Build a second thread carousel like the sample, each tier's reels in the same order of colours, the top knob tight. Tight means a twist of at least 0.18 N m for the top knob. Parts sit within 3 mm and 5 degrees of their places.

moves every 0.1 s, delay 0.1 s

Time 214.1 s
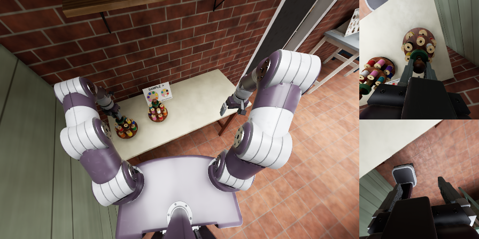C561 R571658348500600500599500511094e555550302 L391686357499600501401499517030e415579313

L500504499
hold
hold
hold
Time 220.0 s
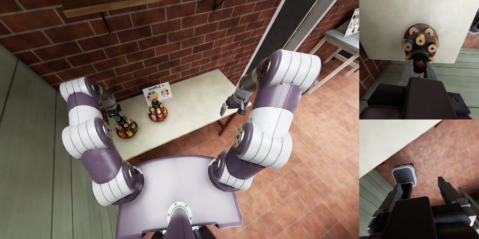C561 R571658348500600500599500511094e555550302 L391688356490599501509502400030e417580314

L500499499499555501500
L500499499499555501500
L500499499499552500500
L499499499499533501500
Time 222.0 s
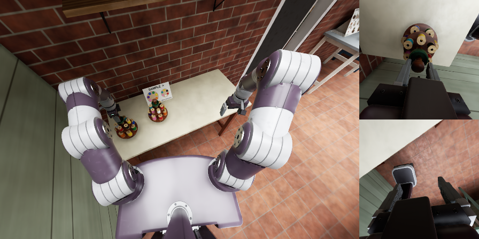C561 R571658348500600500599500511094e555550302 L391688355493600497561502420041e417581314

L501499499501441499500
L501499499502441499500
L501499499502440499500
L501499499501440499500
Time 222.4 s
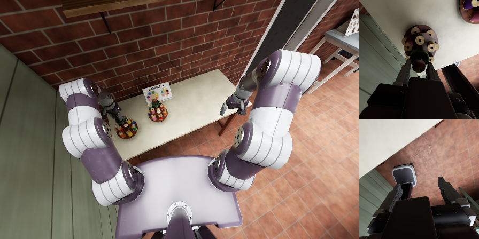C561 R571658348500600500599500511094e555550302 L391688355498600495600502497041e415582314

L501498499501441499500
L501499499502441500500
L501499500502441500500
L501499500501440500500
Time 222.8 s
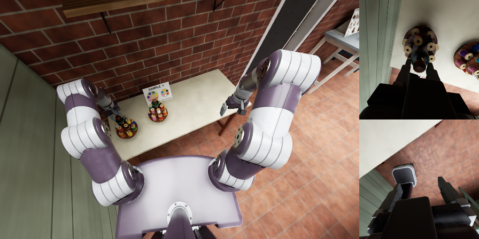C561 R571658348500600500599500511094e555550302 L391688356503600498557500583041e414582313

L500499500501440500500
L500499500501441501500
L500498500501441501500
L500498500500441501500
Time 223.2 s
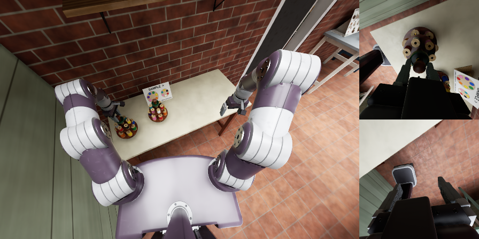C561 R571658348500600500599500511094e555550302 L391688356502600501482500598041e414581313

L500499499500440500500
L501499499500440500500
L500499499500441501500
L500499500500441501500
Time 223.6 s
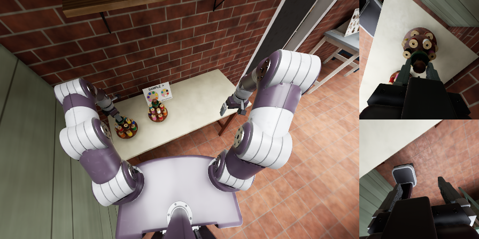C561 R571658348500600500599500511094e555550302 L391688356500600501408499538041e414580313

L500499499500441500500
L500498499499444500478
L500498499499465500500
L500499499500487500500
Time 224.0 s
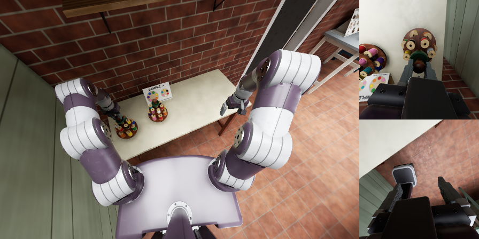C561 R571658348500600500599500511094e555550302 L391688356500600500403500475030e415581313

hold
L500499499500504500500
L500499499500525500500
L500500499500547501500
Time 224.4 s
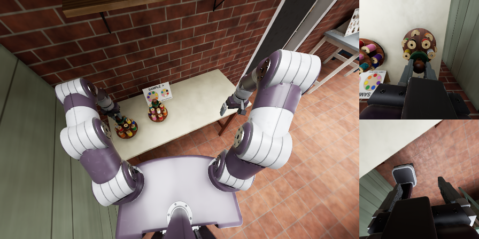C561 R571658348500600500599500511094e555550302 L391688356500600500400500499030e414581313

L500501499500558501500
L500501499500560501500
L500501499500560501500
L500500499500559501500
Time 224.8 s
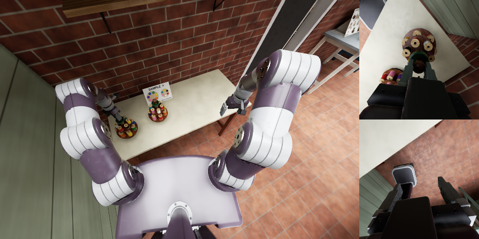C561 R571658348500600500599500511094e555550302 L391688356500600501436499577030e414581313

L500500499500559500500
L500500499500559500500
L501500498500560501500
L501500498500560501500
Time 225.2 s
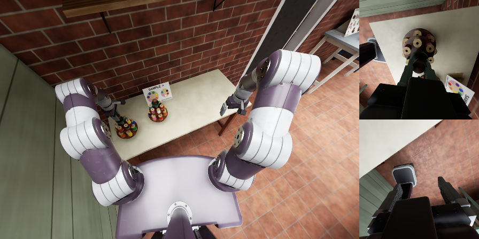C561 R571658348500600500599500511094e555550302 L391688356499600501509499600030e414581313

L501500498499559500500
L501500498499560500500
L501500498499560501500
L501500498499560501500
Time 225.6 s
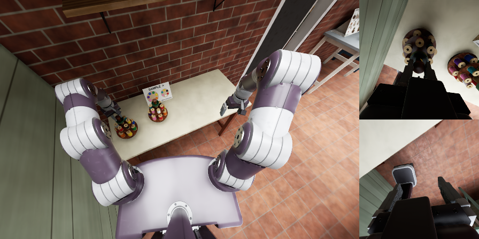C561 R571658348500600500599500511094e555550302 L391688356500600501583499556030e415581313

L500500498499559501500
L500500497499559501500
L500500497499560501500
L500500497500560502500
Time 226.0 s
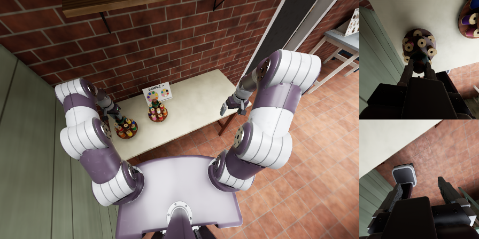C561 R571658347500600500599500511094e555550302 L391688356500600501592500460030e414581313

L499500497500560502500
L499500498500560501500
L499500498499559501500
L499500498500559501500
